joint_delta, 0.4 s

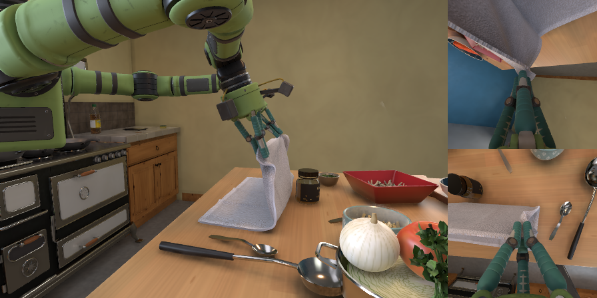R joints 110 53 -108 117 -102 83 80, 498 -243 167, 33 -16 -93, -28 -96 7, 5. L joints 87 10 -82 46 78 -49 -112, 752 14 176, 60 -36 -72, -29 74 -61, 4. Torso joints 808. Camera 121 -745 271, 48 86 -15, 87 -49 0

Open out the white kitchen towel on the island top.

R464502485498456471510499 L472484501470490530485496
